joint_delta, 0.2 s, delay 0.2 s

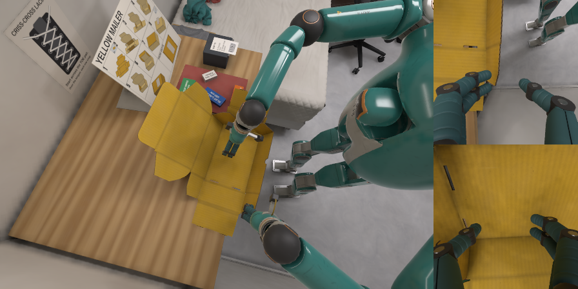R joints 94 20 -82 66 79 -76 -8, 540 35 40, 13 -1 -99, 25 97 3, 77, tips 0 -48 146, 12 46 147, -12 46 146. L joints 46 62 -25 99 85 -97 22, 447 292 83, -7 -25 -97, -97 26 0, 42, tips 0 29 145, 12 -30 146, -12 -30 147. Torso joints 469. Base. Camera 615 307 741, -3 -35 -94, -100 -5 5

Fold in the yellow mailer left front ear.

R470473490455477530484501t500500500i500500500m500500500 L506446457421444539457504t500503501i500499501m500499501 B500500500
